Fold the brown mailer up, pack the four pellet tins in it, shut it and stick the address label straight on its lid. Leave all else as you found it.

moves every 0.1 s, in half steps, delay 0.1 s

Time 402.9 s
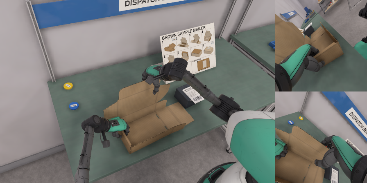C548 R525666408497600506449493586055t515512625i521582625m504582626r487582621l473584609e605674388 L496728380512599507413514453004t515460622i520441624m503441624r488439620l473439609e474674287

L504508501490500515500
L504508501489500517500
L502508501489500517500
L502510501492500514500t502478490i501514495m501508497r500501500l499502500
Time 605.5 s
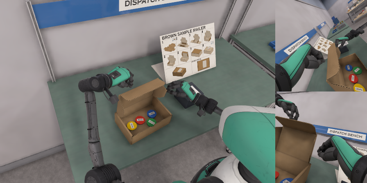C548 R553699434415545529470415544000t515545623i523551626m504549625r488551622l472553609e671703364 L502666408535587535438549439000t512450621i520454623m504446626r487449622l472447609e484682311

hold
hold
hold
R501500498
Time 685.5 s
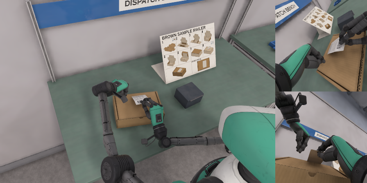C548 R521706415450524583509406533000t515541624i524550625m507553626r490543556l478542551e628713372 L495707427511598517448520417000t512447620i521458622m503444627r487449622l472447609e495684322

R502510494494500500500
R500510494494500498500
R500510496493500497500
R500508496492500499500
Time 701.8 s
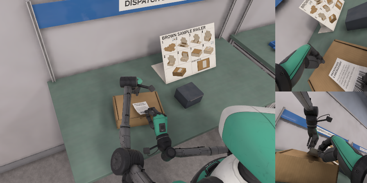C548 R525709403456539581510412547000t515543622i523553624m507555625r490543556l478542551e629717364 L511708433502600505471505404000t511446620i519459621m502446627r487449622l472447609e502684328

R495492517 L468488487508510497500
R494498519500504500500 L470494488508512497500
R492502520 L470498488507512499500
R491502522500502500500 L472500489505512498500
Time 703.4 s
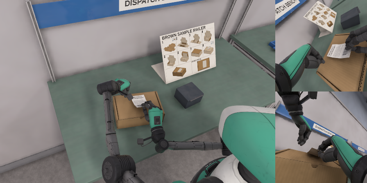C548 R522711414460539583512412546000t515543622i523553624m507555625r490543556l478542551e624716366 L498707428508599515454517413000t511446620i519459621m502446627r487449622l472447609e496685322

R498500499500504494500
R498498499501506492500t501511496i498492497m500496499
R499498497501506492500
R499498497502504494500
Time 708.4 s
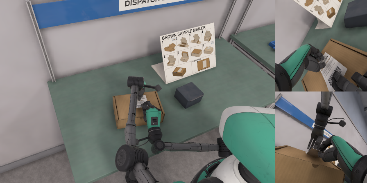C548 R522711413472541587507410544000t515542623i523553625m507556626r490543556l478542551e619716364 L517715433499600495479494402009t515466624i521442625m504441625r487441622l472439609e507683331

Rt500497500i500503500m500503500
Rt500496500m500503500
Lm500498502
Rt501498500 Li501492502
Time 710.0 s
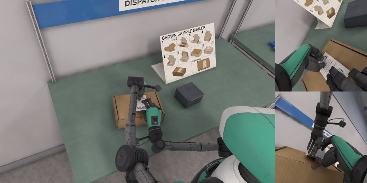C548 R522709414472541587507410544032t515519624i524567626m506567625r490540565l479539559e619716365 L517715433499600494479494402011t515466624i521441625m505440625r487441622l472439609e507683331

Rt502504500 Lm499498501
Rt501504500 Li501492503
R499500504t501504500
R498502506
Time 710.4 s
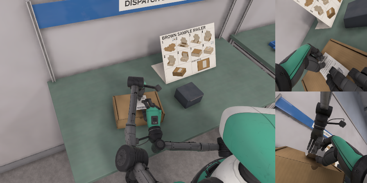C548 R522709414472541587507410544028t516524625i524567626m506567625r490540566l478539559e619716365 L517714433499600495479494402011t515466624i521441626m504440625r487441622l472439609e507683331

Rt500502500 Lm500499501
hold
Lm500500501
L498514499
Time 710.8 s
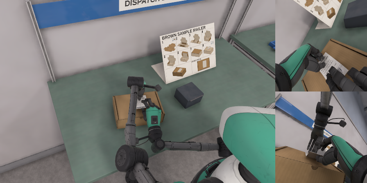C548 R522709414472541587507410544026t516526625i524567626m506567625r490540566l478539559e619716365 L517714433499600495479495402011t515466624i521441626m504439626r487441622l472439609e507683331

R500500500t499500500 Li501491501
R501500496
R501500492 Li500491501m500501500
R502500490t499501499
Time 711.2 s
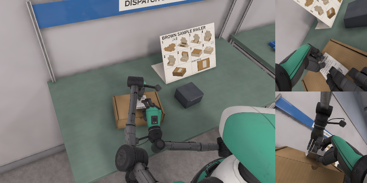C548 R522710414472541587507410544027t516525625i524567626m506567625r490540566l478539559e619716364 L517714433499600494479494402011t515466624i521440626m504440626r487441622l472439609e507683331

R503500488
R500500500t499503499
Rt499504499 Li500493502m500499500
Rt499504499
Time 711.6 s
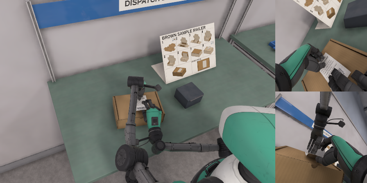C548 R522710413473540587507410544027t516525624i524567626m506567625r490540566l478539559e619716364 L517714433499600494479494402011t515466624i521439625m504441626r487441622l472439609e507683331

hold
R499500502t499503499
Li500494502
hold
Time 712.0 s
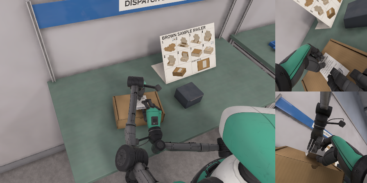C548 R522710413472541587507410544025t515526624i524567626m506567625r490540566l478539559e619716364 L517714433499600494479494402011t515466624i521440626m504440625r487441622l472439609e507683331

Li500495501
Rt499501500
hold
hold
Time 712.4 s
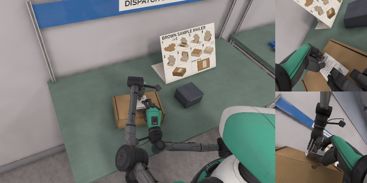C548 R522710413472541587507410544025t515527624i524567626m506567625r490540566l478539559e619716364 L517714433499600494479494402011t515466624i521440625m504441625r487441622l472439609e507683331

Rt499500500 L498514499
hold
Li500496502
Rt499499500
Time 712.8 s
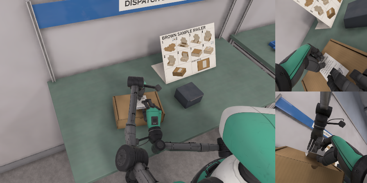C548 R522710413472541587507410544025t515527624i524567626m506567625r490540566l478539559e619716364 L517714433499600494479494402011t515466624i521440625m504441625r487441622l472439609e507683331

hold
hold
L496516499
L496518499i501495501
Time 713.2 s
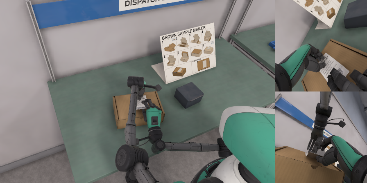C548 R522710413472541587507410544026t515526624i524567626m506567625r490540566l478539559e619716364 L517714433499600495479495402010t515466624i521441626m504441625r487441622l472439609e507683331

L496520499
Rt499500501 L496522499i501495501
hold
hold
L497522497
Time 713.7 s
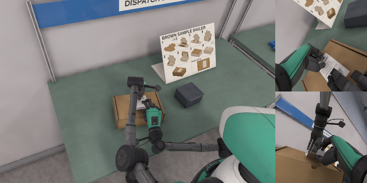C548 R522709413472541587507410544026t514526625i524567626m506567625r490540566l478539559e619716364 L517715433499600495479495402010t515466624i521441625m504441625r487441622l472439609e507683331

Rt501501500
hold
hold
R497500501t500500499
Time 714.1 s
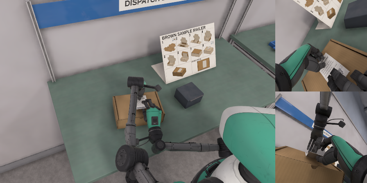C548 R522710413472541587507410544026t515526625i524567626m506567625r490540566l478539559e620716364 L517715433499600495479495402010t515466624i521441625m504441625r487441622l472439609e507683331

R499500497
R500502494
R501502492 Li500494501
R501500492
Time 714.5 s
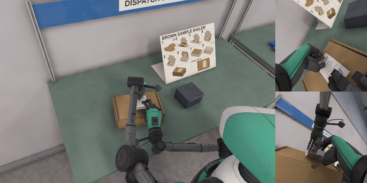C548 R522710412473541587507410544026t515526624i524567626m506567625r490540566l478539559e620717363 L517715433499600495479495402010t515466624i521441625m504441625r487441622l472439609e507683331

R501500492 Li500494502
R501502492 L497522497
R500502494
R500500494 L497524497i500494502m500499501
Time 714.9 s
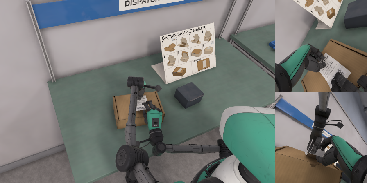C548 R523710410472541587507410544026t515526624i524567626m506567625r490540566l478539559e620717363 L517715433499600495479495402010t515466624i521441625m504441625r487441622l472439609e507683331

R500500494
R500500494
R500502494
R500502494
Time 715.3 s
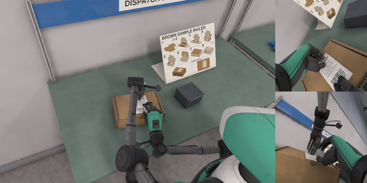C548 R523709408472540587507410544026t515526624i524567626m506567625r490540566l478539559e620717362 L517715433499600495479495402010t515466624i521441625m504441625r487441622l472439609e507683331

R500502494
R500502494 Lm501498501
R500502494
R502500494
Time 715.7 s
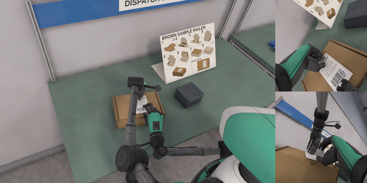C548 R524710406472541587507410544026t515526624i524567626m506567625r490540566l478539559e621718361 L517715433499600495479495402010t515466624i521441625m504441625r487441622l472439609e507683331

R501500498
hold
Li501493502m499498500
hold
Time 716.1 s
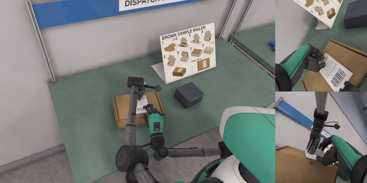C548 R524709405472541587507410544026t515526624i524567626m506567625r490540566l478539559e621718361 L517715433499600495479495402010t515466624i521441625m505441625r487441622l472439609e507683331

R498502499i500499500 Lm499498501
R502502490t501505499i500497499m500497499
R506502481t500503500i500497500m500496500
R508502475i500499500m500499500
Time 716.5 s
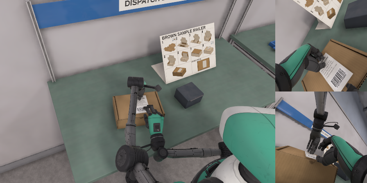C548 R525710403472540587507410544021t515529624i524565625m506565625r490540566l478539559e621718360 L517715433499600495479495402010t515466624i521441625m504440625r487441622l472439609e507683331

R506506474t500498501
R504512480497500501500t500503500i500496500m500496500
R503518486496500500500t500504500i500495500e501502496
R503522488494500498500t500505500i500495500m500495500
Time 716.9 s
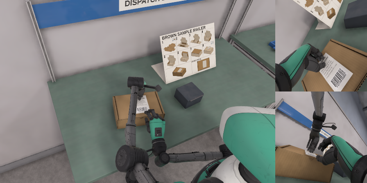C548 R526712398472542587507411545016t515531624i524562625m506562625r490540566l478539559e622719358 L517715433499600496479495402010t515466624i521441625m504440625r487441622l472439609e507683331

R503524493494500498500t500504500i500495500m500495500 Li500492503m500500501
R501532498494500498500t500504500i500496500m500495500
R501538503t500504500i500495500m500495500 L497524497
R500542506496500499500t500504500i500494500m500495500
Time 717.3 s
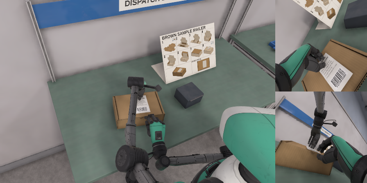C548 R526718396473545585506412548006t515535624i524556626m506557625r490540566l478539559e623720356 L517714433499600496479495402010t515466624i521441626m504440626r487441622l472439609e507683331

R497540507494500500500t500504500i500494500m500495500
R496530511t500504500m500495500 Li501491501
R497520514496500499500t500504500
R496514516496500499500t500504500 L497524497
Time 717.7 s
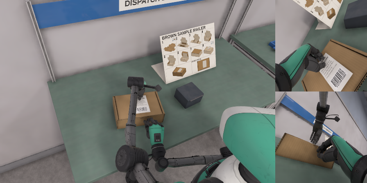C548 R526724398473547584506414550000t515540624i524551626m506551626r490540566l478539559e623720355 L517714433499600495479495402010t515466624i521441625m504441625r487441622l472439609e507683331

R497512514t500503499i499498499m500498499 Lm500499500
Rt501509497i498495498m499495498r500500498l501501498 L497522497m500499500
R499502504t501514494i498493497m499493496r500500497
Rt502517493i498492496m499492495l501501497
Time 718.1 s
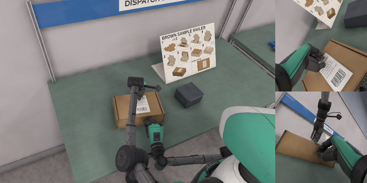C548 R526725399473548583506414551000t515542624i523550625m506549625r490540564l479540558e623720355 L517715433499600495479495402011t515466624i521440625m504440625r487441622l472439609e507683331

Ri498492497m500493496r500500497 Lm500501500
Rr500500497l500500498
Rt502514494l500500498 L496518499
Rr500500497l500500498 L496516499
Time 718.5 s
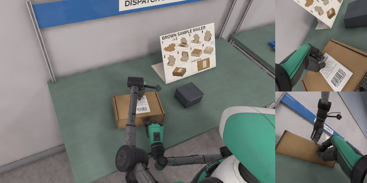C548 R526725399473548583506414551000t516543623i524550625m507549625r490540561l479540555e623720355 L517715433499600495479495402010t515466624i521440625m504441625r487441622l472439609e507683331

Rl500501498 L498514499
Rr500501497l500501498 L498512499
Rl500501498
Rr500501498l500501498
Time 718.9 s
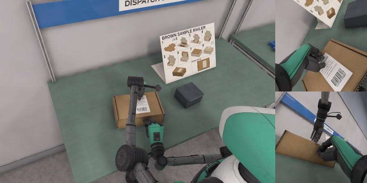C548 R526725400473548583506414551000t516543623i524550625m507549625r490541558l479541552e623720355 L517714433499600494479494402011t515466624i521440625m504441625r487441622l472439609e507683331

Li500493502
Rr499501499l500501499
L499512497i500494502
Rr499501499 L498512495
Rr500501499 L497512492
Rr500501499 L497512490
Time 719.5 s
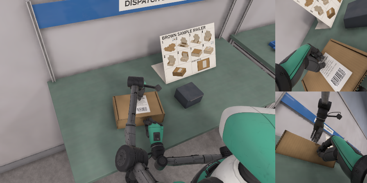C548 R526725400473548583506414551000t516543623i524550625m507549625r490542556l478542551e623720355 L517714433499600495479494402011t515466624i521438626m504441625r487441622l472439609e507684331

L498512488i501497501
L498512488i501499500
L498512488i500501500
L499514487i500504499
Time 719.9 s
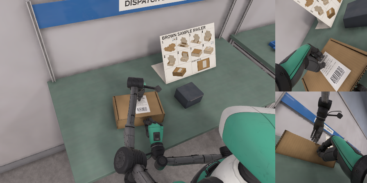C548 R526726400473548583506414551000t516543623i524550625m507549625r490543556l478542551e623720355 L517714431499600495480495402014t515466624i521434627m504441625r487441622l472439609e506685329

L499512487i500506499
L499512487i500507498
L498510488i500507498
Li500505499
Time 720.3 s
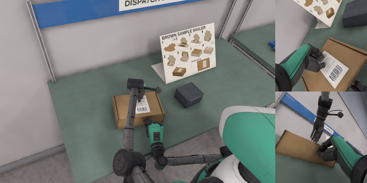C548 R526726400473548583506414551000t516543623i524550625m507549625r490543556l478542551e623720355 L517714429499600495480494402011t515466624i521438626m504441625r487441622l472439609e505686328

Li500504499
hold
hold
L500506496
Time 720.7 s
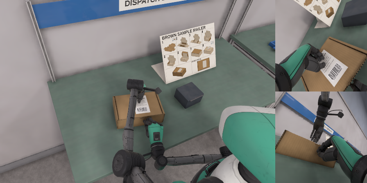C548 R526726400473548583506414551000t516543623i524550625m507549625r490543556l478542551e623720355 L517715429499600494480494402009t515466624i521443625m504441625r487441622l472439609e505686328

L499508493i499500501m500499501
L496510488i499499501
L495510485
L493514484i500499500
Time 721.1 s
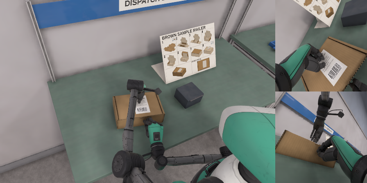C548 R526725400473548583506414551000t516543623i524550625m507549625r490543556l478542551e623720355 L517715427499600495479494402010t515466624i521442626m504441626r487441622l472439609e504688326

L493514484
L493514484496500500500
L493514484
L493514484
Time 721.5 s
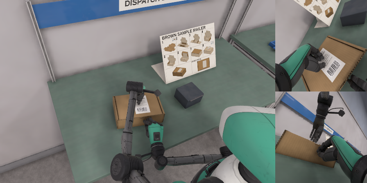C548 R526726400473548583506414551000t516543623i524550625m507549625r490543556l478542551e623720355 L516715425499600494479494402011t515466624i521440626m504440626r487441622l472439609e503689325

L495514485
L498514484
L500514485i500503499
L500514483
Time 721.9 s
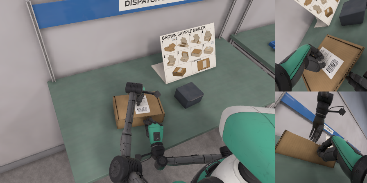C548 R526726400473548583506414551000t516543623i524550625m507549625r490543556l478542551e623720355 L516714423499600495480494402011t515466624i521439626m504440626r487441622l472439609e502690323

L500514483
L501512486i501502499
L501512486
L501512486
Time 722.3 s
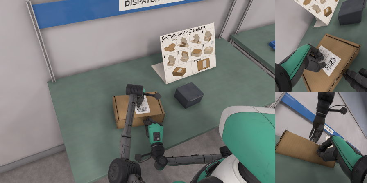C548 R526726400473548583506414551000t516543623i524550625m507549625r490543556l478542551e623720355 L516715421499600494480494402009t515466624i521442625m504441625r487441622l472439609e501692321

L501510486i500500501
L501510486i500499501
L501512486
L501514486i500499501
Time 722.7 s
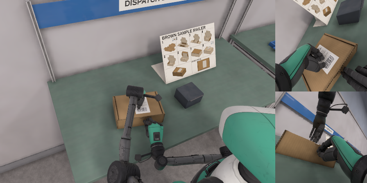C548 R526726400473548583506414551000t516543623i524550625m507549625r490543556l478542551e623720355 L517715418499600494479494402009t515466624i521442625m504441625r487441622l472439609e500693319

L502512484i500499501m500499501
L502514484
L502514484i500499500m500499500
L502514484
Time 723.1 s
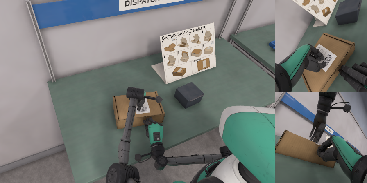C548 R526726400473548583506414551000t516543623i524550625m507549625r490543556l478542551e623720355 L517715416499600494480494402010t515466624i521441626m504440626r487441622l472439609e500694317

L501514486
L501512486
L502512484
L502512484m500501500
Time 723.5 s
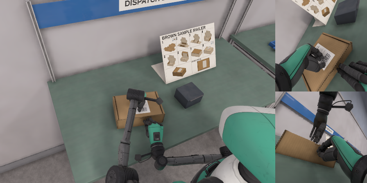C548 R526726400473548583506414551000t516543623i524550625m507549625r490543556l478542551e623720355 L518715414499600494480494402011t515466624i521440626m504440625r487441622l472439609e499696316

L501512486i499501500
L501512486
L501512486
L502512484
